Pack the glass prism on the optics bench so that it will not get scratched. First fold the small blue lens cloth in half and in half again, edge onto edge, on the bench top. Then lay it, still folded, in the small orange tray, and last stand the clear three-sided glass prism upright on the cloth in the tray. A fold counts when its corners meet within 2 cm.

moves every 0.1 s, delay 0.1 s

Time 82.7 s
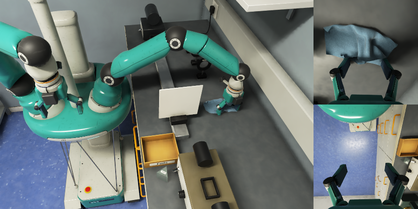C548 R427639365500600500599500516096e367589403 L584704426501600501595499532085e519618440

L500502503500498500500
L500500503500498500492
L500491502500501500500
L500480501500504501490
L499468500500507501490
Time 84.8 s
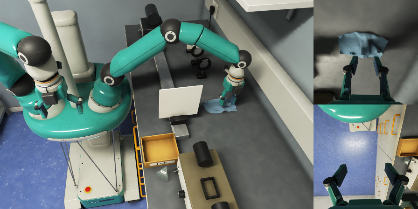C548 R427639365500600500599500516096e367589403 L581694430500600500598500520044e515612443

L499517501
L500513500
L500510500500500500510
L500505501
L499502500500499500518
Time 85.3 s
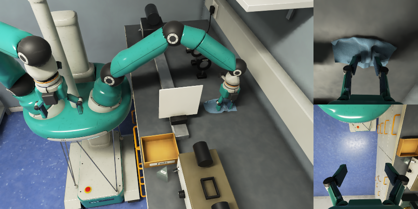C548 R427639365500600500599500516096e367589403 L580702430500600500598500521044e516614443

hold
L500501500500499500512
L499501500500498500500
L499501500500498500512
L499501499500498500500
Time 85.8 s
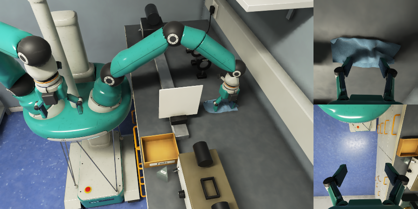C548 R427639365500600500599500516096e367589403 L580704430500600500597500524073e516614443

L499502499500498500512
L499502500500498500500
L499502500
L499501500500499500500
L499499500500499500490
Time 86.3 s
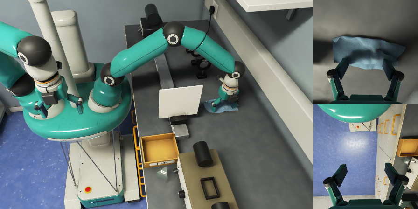C548 R427639365500600500599500516096e367589403 L580705430500600500596500526088e516615443

L500490500500500500490
L500479499500502500490
L500468497500504500500
L499464495500505500463
L500467494500504500500
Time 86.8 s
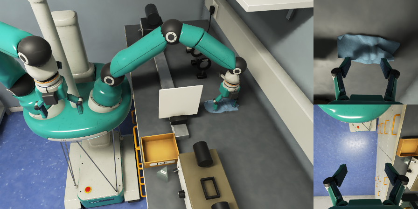C548 R427639365500600500599500516096e367589403 L579698429500600500597500524078e514612443

L499474495500503500500
L500484497
L500492498
L500497499
hold
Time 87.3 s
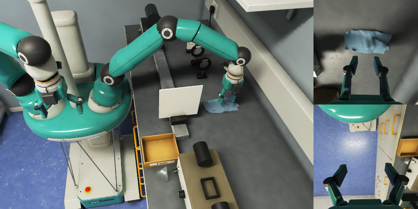C548 R427639365500600500599500516096e367589403 L579686427500600500598500520043e511609442

hold
L500509500500506501505
L500520500500512501508
L500527500500514501500
L500526500499512501500
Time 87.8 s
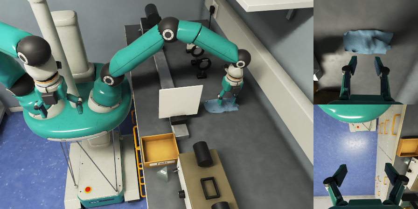C548 R427639365500600500599500516096e367589403 L579690426499600500599501511051e513611442

L500522500499507501500
L500517500
L500513500
L500509501500500500507
L499504501
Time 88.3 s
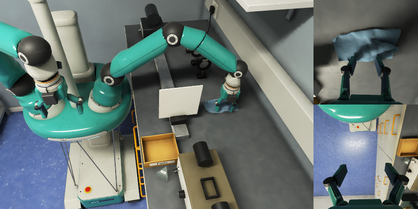C548 R427639365500600500599500516096e367589403 L579702426498600500600502500051e516615441

L499502500500499500513
L498502500500498500500
L497502500500498500512
L496501501500498500500
L496501501500498500507
